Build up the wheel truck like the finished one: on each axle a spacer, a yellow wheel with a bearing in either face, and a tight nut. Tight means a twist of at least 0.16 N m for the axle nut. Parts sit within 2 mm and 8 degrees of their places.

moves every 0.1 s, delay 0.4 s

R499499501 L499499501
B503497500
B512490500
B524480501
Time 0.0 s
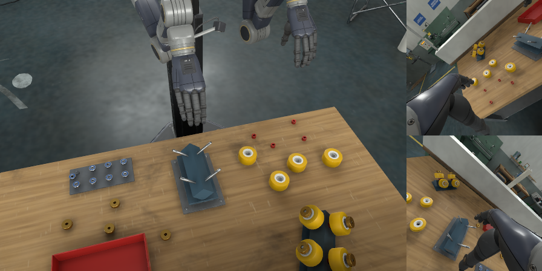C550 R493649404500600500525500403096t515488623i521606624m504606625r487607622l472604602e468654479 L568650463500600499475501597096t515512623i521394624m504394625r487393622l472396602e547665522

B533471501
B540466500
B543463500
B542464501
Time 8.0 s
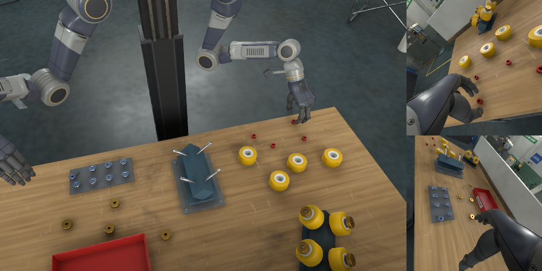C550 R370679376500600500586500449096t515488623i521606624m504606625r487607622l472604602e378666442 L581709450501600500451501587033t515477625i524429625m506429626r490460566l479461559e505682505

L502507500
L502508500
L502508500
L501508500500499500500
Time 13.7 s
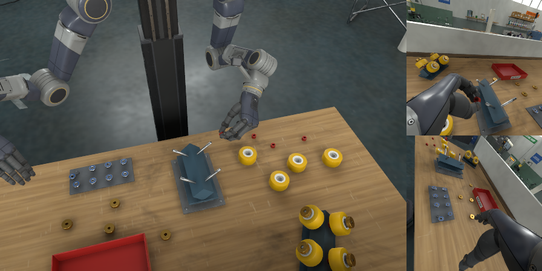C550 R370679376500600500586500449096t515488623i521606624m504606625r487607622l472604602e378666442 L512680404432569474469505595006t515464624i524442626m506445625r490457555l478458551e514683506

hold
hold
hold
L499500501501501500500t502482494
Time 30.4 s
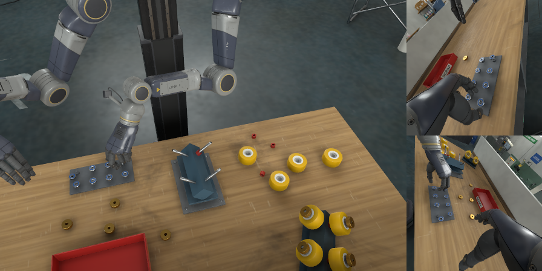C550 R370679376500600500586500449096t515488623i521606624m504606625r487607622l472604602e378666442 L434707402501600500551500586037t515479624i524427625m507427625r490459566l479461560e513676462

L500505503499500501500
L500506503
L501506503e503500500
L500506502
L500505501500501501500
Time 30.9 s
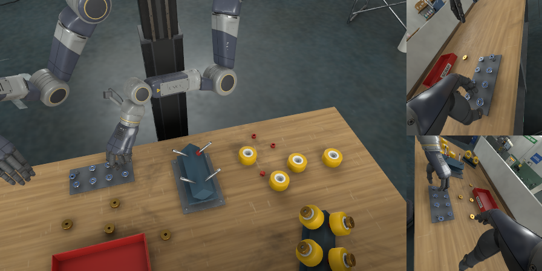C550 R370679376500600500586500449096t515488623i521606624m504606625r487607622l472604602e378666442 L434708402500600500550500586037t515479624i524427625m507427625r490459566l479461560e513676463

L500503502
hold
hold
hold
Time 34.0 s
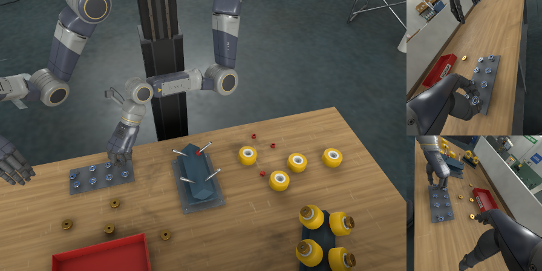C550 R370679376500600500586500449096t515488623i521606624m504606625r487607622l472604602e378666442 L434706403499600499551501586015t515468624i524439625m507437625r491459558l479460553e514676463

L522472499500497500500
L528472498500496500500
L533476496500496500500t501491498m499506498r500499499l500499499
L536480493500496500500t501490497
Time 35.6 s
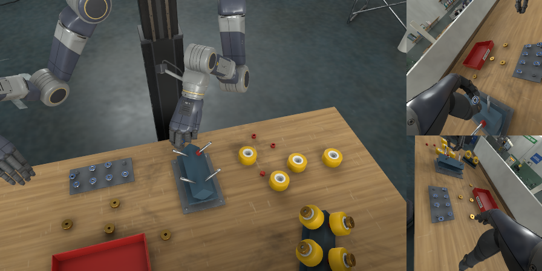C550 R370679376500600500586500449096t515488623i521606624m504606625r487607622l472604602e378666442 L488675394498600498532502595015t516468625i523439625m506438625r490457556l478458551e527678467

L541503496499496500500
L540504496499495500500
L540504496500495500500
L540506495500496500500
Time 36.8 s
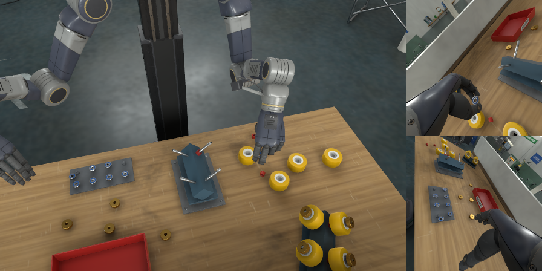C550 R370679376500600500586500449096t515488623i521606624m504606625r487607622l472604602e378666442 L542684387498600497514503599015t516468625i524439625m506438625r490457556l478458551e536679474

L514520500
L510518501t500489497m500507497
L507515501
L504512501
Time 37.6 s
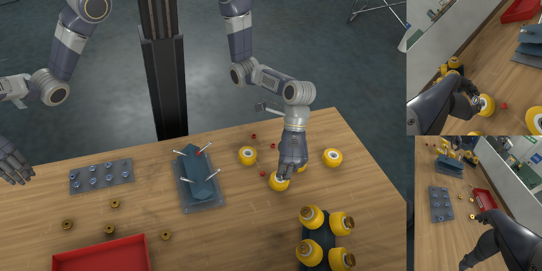C550 R370679376500600500586500449096t515488623i521606624m504606625r487607622l472604602e378666442 L557701385498600497510503599014t515467624i524439625m506438625r490457556l478458551e536680477

L500503501
hold
hold
L500501501500500501500
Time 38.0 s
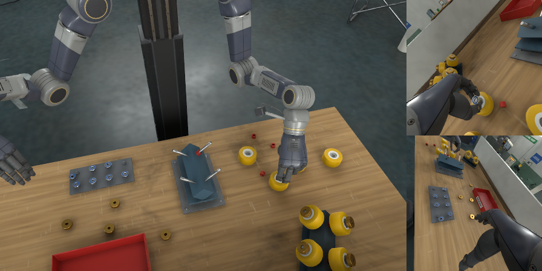C550 R370679376500600500586500449096t515488623i521606624m504606625r487607622l472604602e378666442 L558704385499600497510503599014t515467624i524439625m506438625r490457556l478458551e535680478

L500502501
L501503501
L500503501i499505498
hold
hold
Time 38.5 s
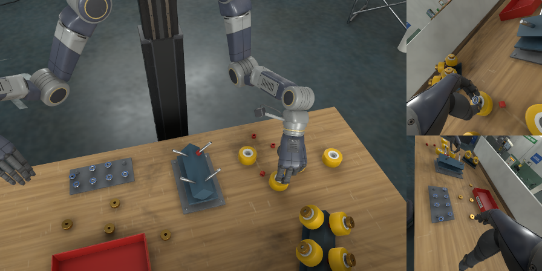C550 R370679376500600500586500449096t515488623i521606624m504606625r487607622l472604602e378666442 L557705385498600497510503599014t515467624i524439625m506438625r490457556l478458551e535680478

Lt500491497i499503499m500506497
Lt500493498i499502499m500505498
hold
L501500502t500492498
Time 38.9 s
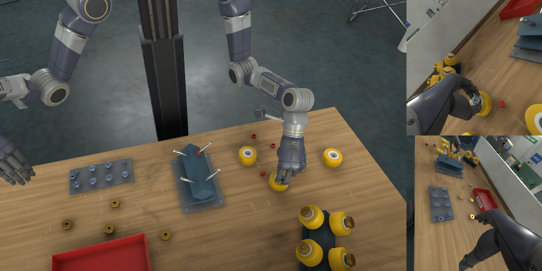C550 R370679376500600500586500449096t515488623i521606624m504606625r487607622l472604602e378666442 L557705385498600497510503599014t515467624i524439625m506438625r490457556l478458551e535680478

hold
hold
L501500501
L502499501
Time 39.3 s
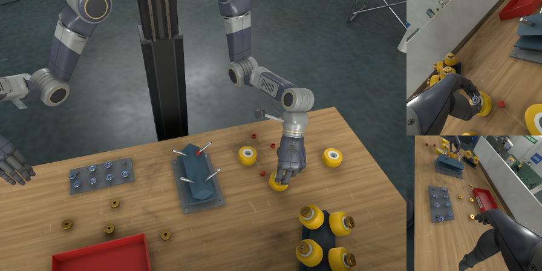C550 R370679376500600500586500449096t515488623i521606624m504606625r487607622l472604602e378666442 L557705385498600497510503599015t515468624i524439625m506438625r490457556l478458551e535680478

hold
hold
hold
hold
hold
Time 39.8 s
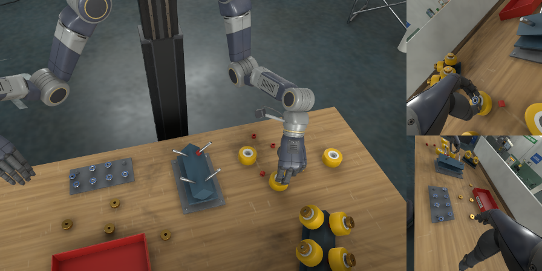C550 R370679376500600500586500449096t515488623i521606624m504606625r487607622l472604602e378666442 L558705385498600497510503599015t515468624i524439625m506438625r490457556l478458551e535680478

Lt500496499i500501500m500503499
Lt500499500i500501500m500501500
Lt500502500i500498500m500498500
Lt500503500i500497500m500497500
Lt500504500i500495500m500496500
Lt500505500i500495500m500496500r500501502l500501501
Li500497500r500500504l501503503
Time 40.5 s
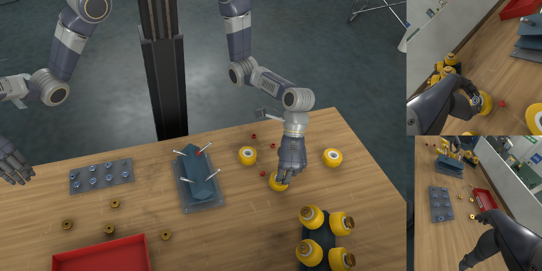C550 R370679376500600500586500449096t515488623i521606624m504606625r487607622l472604602e378666442 L558705385498600497510503599016t515469625i524438625m506437625r490457556l478458551e535680478

Lr500501504l500501504
Lr500503504l500501503
Li500499501r500503504l500499504
Lr500501504l501501504
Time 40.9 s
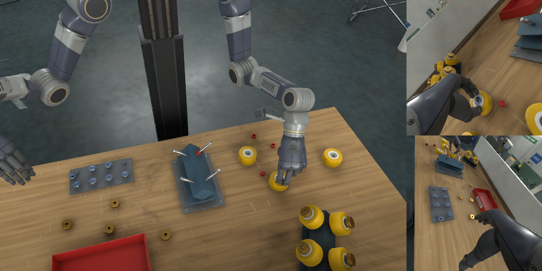C550 R370679376500600500586500449096t515488623i521606624m504606625r487607622l472604602e378666442 L558705385498600497510503599026t515474625i524433625m506433625r490457557l478459551e535680478

Lr500499503l501501504
Lr500500502
Lr500500502
hold
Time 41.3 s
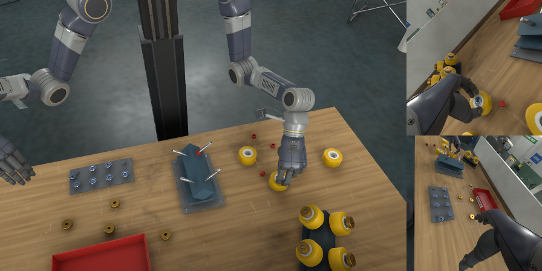C550 R370679376500600500586500449096t515488623i521606624m504606625r487607622l472604602e378666442 L558705385498600497510503599028t515475625i524432625m506432625r490460562l478460556e535680478

hold
L500498501t500497499i500503499m500501499
L500496501t501492499i500505499m500503499r500500499l500500499
L500496501t500495500i500506500m500505500r500500501l500500501
Lr500500501
Lt500498500i500504500m500504500r500500501l500500501
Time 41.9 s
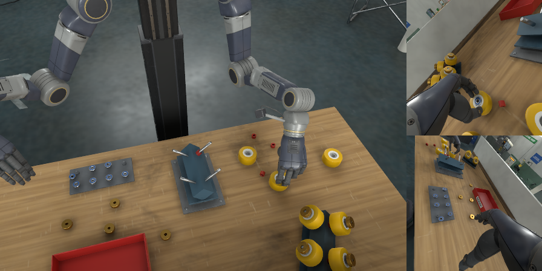C550 R370679376500600500586500449096t515488623i521606624m504606625r487607622l472604602e378666442 L558705385498600497510503599028t515475625i524432626m506432625r490460566l479461559e535680478

Lt500496500i500504500m500504500
Lm500504500
Lt500499500i500501500m501500500
Lt500495499i499504499m500502499r500500498l500500498
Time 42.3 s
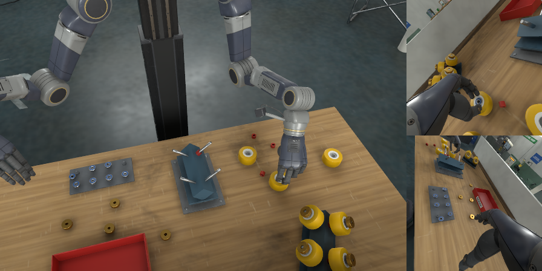C550 R370679376500600500586500449096t515488623i521606624m504606625r487607622l472604602e378666442 L558704385498600497510503599018t515470624i524438626m506437625r490460567l479461560e535680478

Lt500499500i500502500m500501500r500500499l500500499
Lt500495498i500503499m500503499r500500498l500500499
L501500501t500497501i500504501m500503501r500500501l500500501
Lm500504501
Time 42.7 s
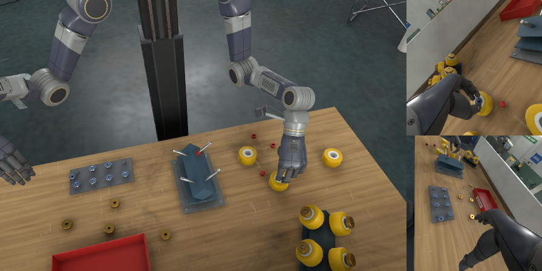C550 R370679376500600500586500449096t515488623i521606624m504606625r487607622l472604602e378666442 L558704385498600497510503599011t515466624i524441625m507440625r490460567l479461560e535680478

Li500504500
Lt500496500i500504499m500505500
Lt500497499i500503499m500502499
Lt500493498i499505499m500503498r500500499l501500499
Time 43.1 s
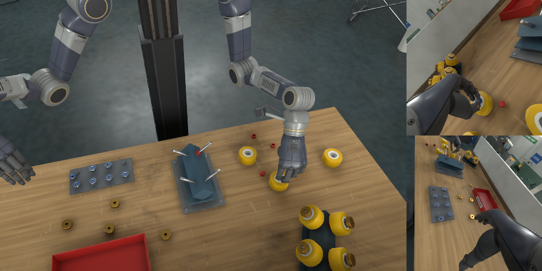C550 R370679376500600500586500449096t515488623i521606624m504606625r487607622l472604602e378666442 L558704385498600497510503599003t515462624i524445626m506443625r490460565l478461559e535680478

L500501501t501489496i499506498m499504497r500500497l501500497
L500503501t501489496i498506498m499505498
L501503501r500500497l501500497
L501503501r500500497l501500497
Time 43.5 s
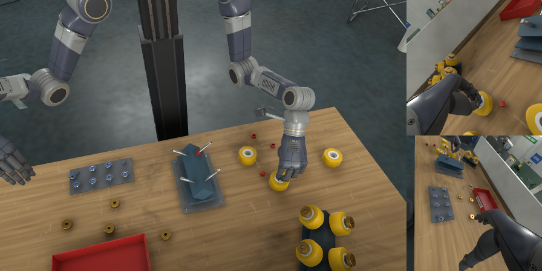C550 R370679376500600500586500449096t515488623i521606624m504606625r487607622l472604602e378666442 L558704385498600497510503599000t515459624i524449625m506447625r490460566l478461560e535680478

L501503501
L501504501r500500497l500500498
L501505501i499506498r500500497l500500498
Ll500500498
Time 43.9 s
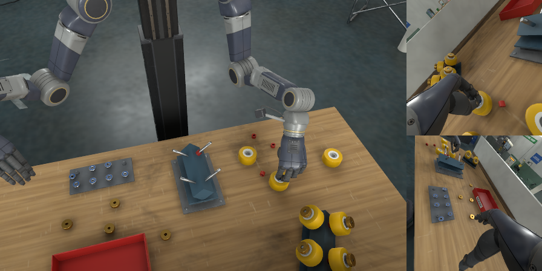C550 R370679376500600500586500449096t515488623i521606624m504606625r487607622l472604602e378666442 L558705385498600497510503599000t515457623i523450625m506449624r490460563l479461557e535680478

Lr500499497l500499498
hold
Ll500499499
Lr499499499l500499499
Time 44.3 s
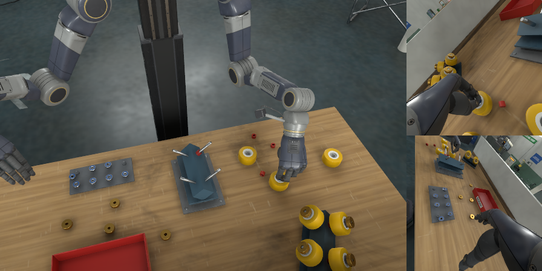C550 R370679376500600500586500449096t515488623i521606624m504606625r487607622l472604602e378666442 L558705385498600496510504599000t515457623i523450625m505449624r490460559l479461554e535680478

hold
Lr499499499l500499499
Lr500498499
hold
L501500502
L501495502
L500487501
L498481502
L494477502t501495498i499502498m500501499r500501502l500501501
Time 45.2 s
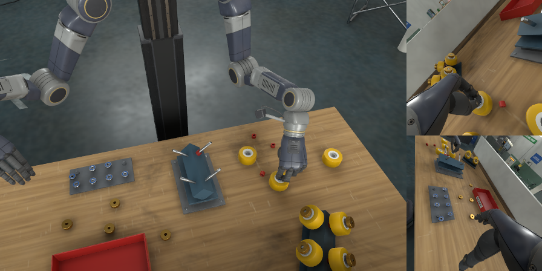C550 R370679376500600500586500449096t515488623i521606624m504606625r487607622l472604602e378666442 L558705385498600496510504599000t515457623i523450625m505449624r490457556l478459551e535680478

L489475502500501500500t501501500i500497500m501497501r500501504l501501503
L481473501500503500500t500507501i502489501m501493501r500503507l501502507
L474472501500504500500i500494500r500502508l500501505
L467472503500504500500t500508501i500494500m500494501l500501503
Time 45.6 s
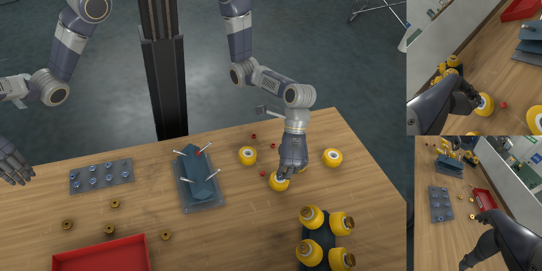C550 R370679376500600500586500449096t515488623i521606624m504606625r487607622l472604602e378666442 L557699385498600497510503599000t515457623i524450625m505449624r490457556l478459551e536680476

L462472505500504500500r500500502l500500502
L459476505500505500500t500504500i500496500m500496500r500500501
L458481503501505500500t500503500r500500501
L455486501501505500500t500503500i500497500m500497500l500500502
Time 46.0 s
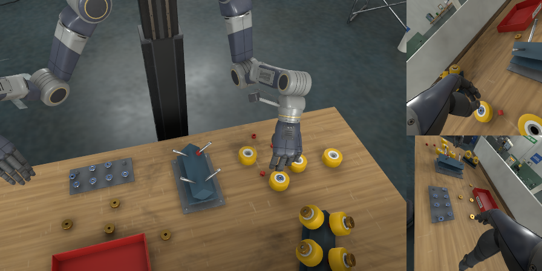C550 R370679376500600500586500449096t515488623i521606624m504606625r487607622l472604602e378666442 L549689385498600497514504599004t515462624i524443626m506444625r490460563l479461556e536679474

L452488501500505500500t500503500i500497500m500497500
L452490504500505500500
L452493505500505500500t500503500i500497500m500497500
L451496504500505500500
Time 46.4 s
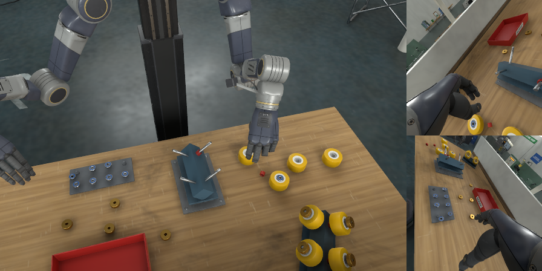C550 R370679376500600500586500449096t515488623i521606624m504606625r487607622l472604602e378666442 L529677386498600497521503598014t515468625i524439625m506439625r490460566l479461558e535678469

L451497504500505500500t500503500i500497500m500497500
L452500505500505500500
L452502506500505500500t500503500i500497500m500497500
L452505506500505501500
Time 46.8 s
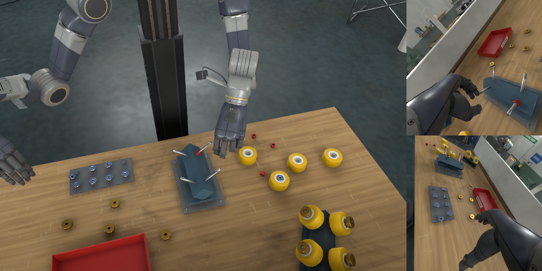C550 R370679376500600500586500449096t515488623i521606624m504606625r487607622l472604602e378666442 L509674387499600498528503596019t515470625i524436625m506436625r490460566l478461560e532677466

L453507505500505501500t501503500i500497500m500497500
L453509504500505500500
L454509502500505500500t500503500i500497500m500497500
L455511502500505500500e489494488
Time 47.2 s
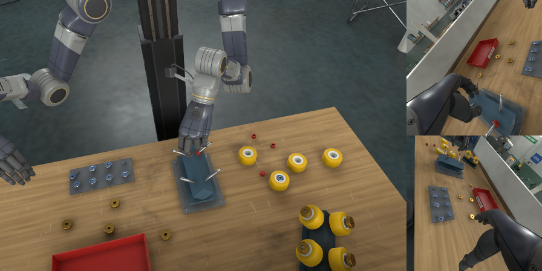C550 R370679376500600500586500449096t515488623i521606624m504606625r487607622l472604602e378666442 L484674389499600498536502593026t514474625i524433625m506432625r490460566l478461560e526675461

L457514502500505500500t500503500i500498500m500498500
L460518503499504500500
L462523504499504501500i500499500m500499500
L467528504500504501500
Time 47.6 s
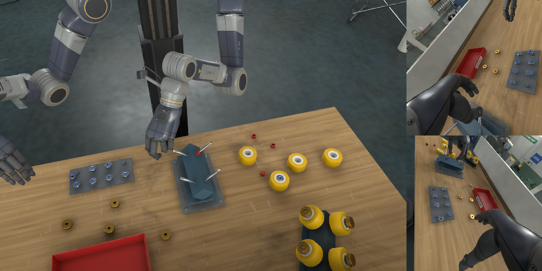C550 R370679376500600500586500449096t515488623i521606624m504606625r487607622l472604602e378666442 L466678390499600499542501591031t515476624i524430625m506430625r490460566l478461560e521674458

L474530503500503500500
L482530502
L489529501
L494525501
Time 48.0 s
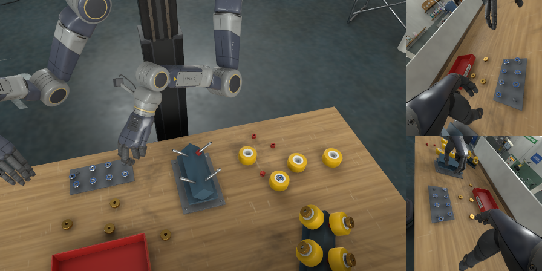C550 R370679376500600500586500449096t515488623i521606624m504606625r487607622l472604602e378666442 L445688391500600499549501587036t515479624i524428625m506428625r490460566l478461560e515672455

L496520501
L498515501
L500510501
L500507501
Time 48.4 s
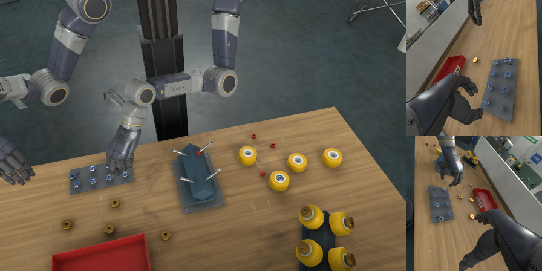C550 R370679376500600500586500449096t515488623i521606624m504606625r487607622l472604602e378666442 L438700391500600499551500586036t515479624i524428625m506428625r490460566l478461560e513673456

L501507501
L501506501
L501505501
L501503501
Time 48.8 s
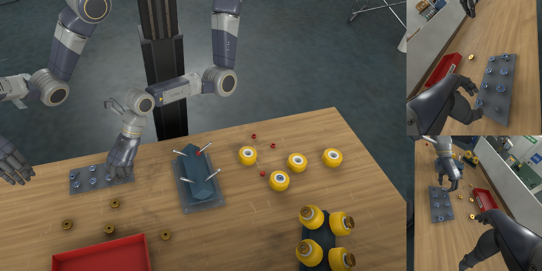C550 R370679376500600500586500449096t515488623i521606624m504606625r487607622l472604602e378666442 L436708391500600499551501586036t515479624i524428625m506428625r490460566l478461560e513674458

hold
hold
L501501501
L502503502t500499500
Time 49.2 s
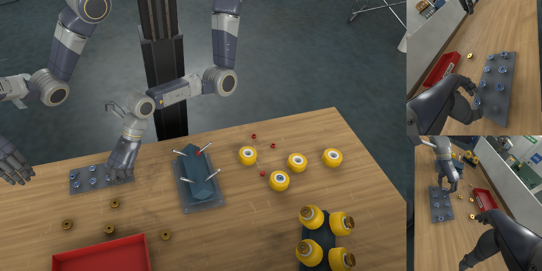C550 R370679376500600500586500449096t515488623i521606624m504606625r487607622l472604602e378666442 L436710391500600499551501586036t515479624i524428625m506428625r490460566l478461560e513674459

Lt500494499i500503499m500503499r500500499l501500499
L501500501t500498500i500503500m500503500r500499500l501500500
Lt500496500m500502500r500500499l500500499
Lm500502500r500500501l500500501
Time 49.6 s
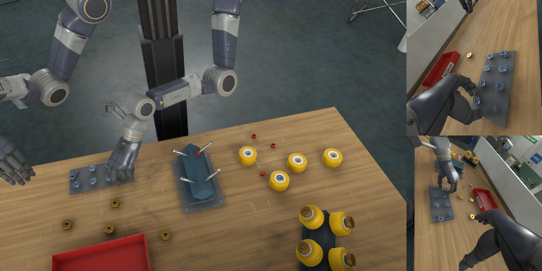C550 R370679376500600500586500449096t515488623i521606624m504606625r487607622l472604602e378666442 L437712391500600499551501586036t515479624i524428625m506428625r490460566l478461560e513674459

Lt500496500i500505500m500505500l500500501
Lt500496500l500500501
Lt500496500i500505500m500505500
Lt500496500i500505500m500505500l500500499
Lt500496500i500505500m500505500
